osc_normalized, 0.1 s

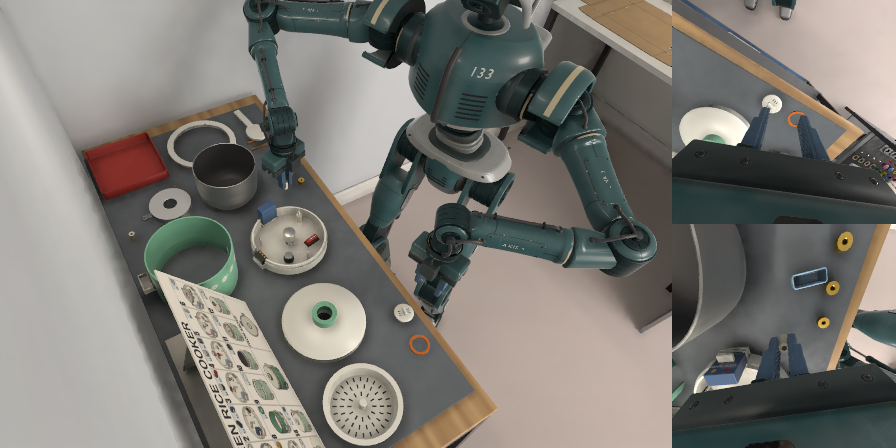R 367 -276 66, 0 0 -100, -100 0 0, 12. L 415 202 143, 0 0 -100, 0 100 0, 40. Base. Camera 982 366 1046, -49 -36 -79, -65 76 5

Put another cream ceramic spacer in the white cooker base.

[0.083, 0.129, 0.067, 0.000, 0.000, 0.000, 0.99, 0.000, 0.000, 0.000, 0.000, 0.000, 0.000, 0.27, 0.000, 0.000, 0.000]
